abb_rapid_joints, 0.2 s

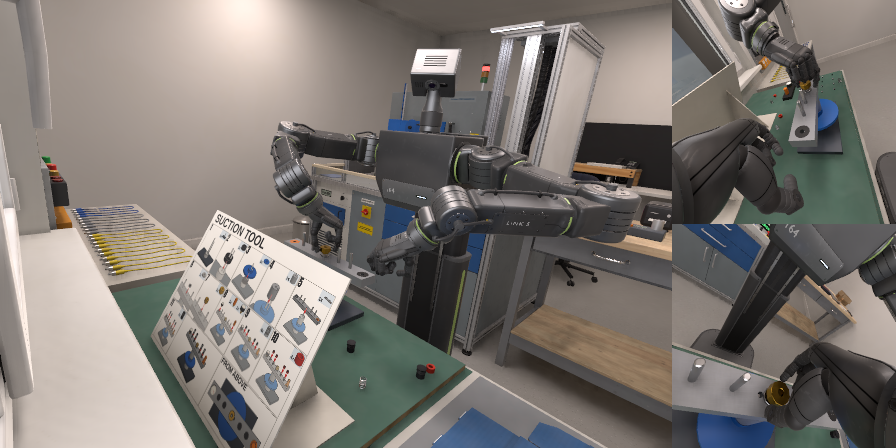R joints 96 14 -108 79 137 -81 -103, 439 7 977, 0 0 -100, -92 38 0, 21, tips 13 16 104, 13 63 106, 5 36 62, -9 33 56, -18 33 50. L joints 67 71 -72 113 106 -57 -17, 440 212 982, -21 -16 -96, -57 82 -1, 17, tips 14 -19 90, 14 -60 92, 5 -37 62, -8 -34 55, -18 -33 50. Torso joints 742. Base. Camera 992 625 1273, -66 -70 -27, -74 66 8
T_ROB_R: MoveAbsJ [96.2,14.0,-108.1,78.5,136.9,-80.9,-103.3], vmax, fine, tool0;
T_ROB_R: g_MoveTo 20.7;
T_ROB_R: Set_thumb [12.6,16.2,104.1];
T_ROB_R: Set_index [12.9,62.9,105.5];
T_ROB_R: Set_middle [5.3,36.1,61.8];
T_ROB_R: Set_ring [-8.6,33.4,55.8];
T_ROB_R: Set_little [-17.7,32.7,50.0];
T_ROB_L: MoveAbsJ [66.8,71.0,-72.3,112.8,106.4,-56.5,-17.1], vmax, fine, tool0;
T_ROB_L: g_MoveTo 16.8;
T_ROB_L: Set_thumb [14.1,-19.0,90.5];
T_ROB_L: Set_index [13.9,-60.1,91.6];
T_ROB_L: Set_middle [5.4,-36.6,61.9];
T_ROB_L: Set_ring [-8.3,-33.9,55.1];
T_ROB_L: Set_little [-17.6,-33.0,50.0];
Set_torso [741.6];
Set_base [0.0,0.0,0.0];

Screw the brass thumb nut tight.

T_ROB_R: MoveAbsJ [97.4,13.5,-109.6,77.9,138.4,-80.7,-104.2], vmax, fine, tool0;
T_ROB_R: g_MoveTo 10.8;
T_ROB_R: Set_thumb [12.6,26.2,105.1];
T_ROB_R: Set_index [12.9,57.9,105.5];
T_ROB_R: Set_middle [5.3,36.1,61.9];
T_ROB_R: Set_ring [-8.6,33.4,55.7];
T_ROB_R: Set_little [-18.2,32.6,50.2];
T_ROB_L: MoveAbsJ [66.9,71.1,-72.3,112.8,106.5,-56.6,-17.0], vmax, fine, tool0;
T_ROB_L: g_MoveTo 17.3;
T_ROB_L: Set_thumb [13.3,-18.5,90.5];
T_ROB_L: Set_middle [5.4,-36.7,61.5];
T_ROB_L: Set_ring [-8.4,-33.8,55.0];
T_ROB_L: Set_little [-17.8,-33.0,49.7];
Set_torso [740.5];
